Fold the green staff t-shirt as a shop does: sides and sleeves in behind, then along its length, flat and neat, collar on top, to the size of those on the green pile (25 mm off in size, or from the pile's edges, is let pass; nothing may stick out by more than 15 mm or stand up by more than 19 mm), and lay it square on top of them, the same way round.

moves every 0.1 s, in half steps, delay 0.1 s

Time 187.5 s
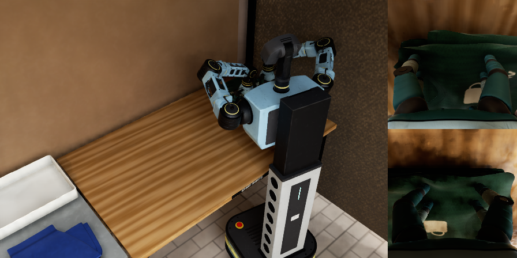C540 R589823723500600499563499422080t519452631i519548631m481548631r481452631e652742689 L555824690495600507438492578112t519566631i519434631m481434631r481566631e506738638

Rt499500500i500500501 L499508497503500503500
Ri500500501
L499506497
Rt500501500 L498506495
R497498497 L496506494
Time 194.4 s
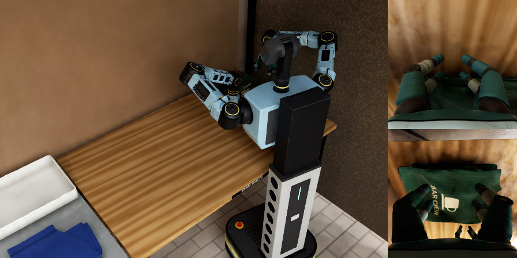C540 R584796729495600507562508422080t518452631i519548631m481548631r481452631e653733686 L537826671500600500437500578027t519522631i519479631m481479631r481521631e486735627

L499504497t500488496i500517494m500517494r500483494
Lt500495499i500507498m500507498r500493498
Lt500501501i500497501m500497501r500503501
hold
hold
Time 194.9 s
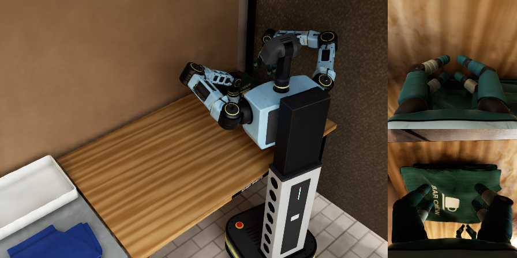C540 R584795729495600507562508422080t518452631i519548631m481548631r481452631e653733686 L537826671500600500437500578017t519517631i519484630m481484630r481516630e486735627

L504500500
L507500503
L509500504
L510500507
L511500505
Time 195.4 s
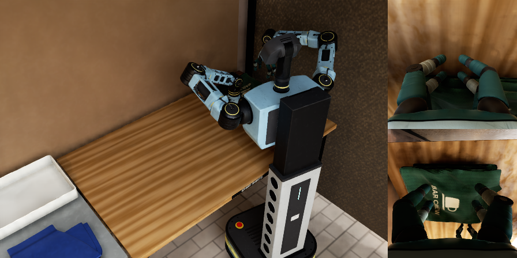C540 R584795729495600507562508422080t518452631i519548631m481548631r481452631e653733686 L538827672500600500437500578022t519519631i519481631m481481631r481519631e487735628

L510500507
L508500506
L508500506
L509498504
L509498504
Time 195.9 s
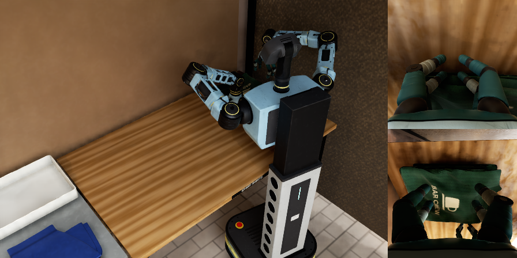C540 R584795729495600507562508422080t518452631i519548631m481548631r481452631e653733686 L541827674500600500437500578022t519519631i519481631m481481631r481519631e489736630

L509498504
L509500504
L509500504
L507500503
hold
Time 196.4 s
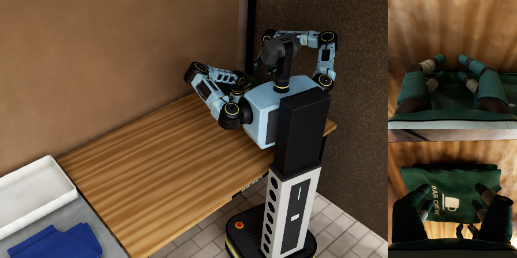C540 R584795729495600507562508422080t518452631i519548631m481548631r481452631e653733686 L542827675500600500437500578022t519519631i519481631m481481631r481519631e491737631

hold
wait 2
L494498493
L488496488
L484494486
L484492486t500502500i500498500m500498500r500502500
